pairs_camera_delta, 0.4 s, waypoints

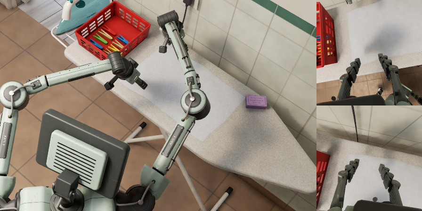R 75 -238 1870, 17 26 95, 77 57 -29, 64. L -81 -94 1764, 23 19 96, 77 56 -29, 58. Camera 2397, 7 -54 -84

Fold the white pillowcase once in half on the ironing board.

R: position x=+42 y=+29 z=-22 rotation rx=-4.0 ry=-2.6 rz=+1.3 grip=+46 | L: position x=+41 y=+32 z=-22 rotation rx=+0.7 ry=+0.7 rz=-0.5 grip=+52
